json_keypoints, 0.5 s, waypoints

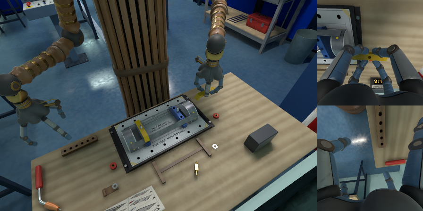R 300 -519 151, 0 0 -100, 76 -64 0, 149, tips 0 -84 179, 144 0 159, 0 85 179, -146 0 158. L 259 313 131, 0 0 -100, -88 48 0, 29, tips 0 22 177, 21 3 176, -3 -27 177, -28 -4 177. Base. Camera 885 -69 813, -65 11 -75, 23 97 -6
{"right": {"points": [299.3, -519.6, 270.9, 234.9, -464.9, 150.8, 364.5, -574.1, 151.1], "thumb": [0.0, -84.4, 179.0], "index": [144.1, -0.1, 159.4], "middle": [-0.2, 84.6, 179.2], "ring": [-145.6, 0.1, 157.6]}, "left": {"points": [258.6, 313.6, 251.3, 237.2, 325.3, 131.2, 280.4, 301.5, 131.4], "thumb": [0.0, 21.8, 177.3], "index": [20.8, 2.8, 176.2], "middle": [-3.4, -27.1, 177.2], "ring": [-28.1, -4.0, 177.5]}, "base": [0.0, 0.0, 0.000]}

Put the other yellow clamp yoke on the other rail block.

{"right": {"points": [299.4, -519.7, 271.0, 234.8, -464.9, 150.9, 364.6, -574.2, 151.1], "thumb": [0.0, -84.0, 179.0], "index": [146.6, -0.1, 157.2], "middle": [-0.2, 85.0, 179.2], "ring": [-144.9, 0.1, 158.4]}, "left": {"points": [274.2, 260.2, 265.1, 265.5, 274.6, 145.1, 282.8, 245.1, 145.2], "thumb": [-1.0, 6.6, 168.3], "index": [5.7, -11.0, 168.2], "middle": [8.6, -7.1, 166.3], "ring": [-6.0, 12.8, 165.4]}, "base": [0.0, 0.0, -0.001]}
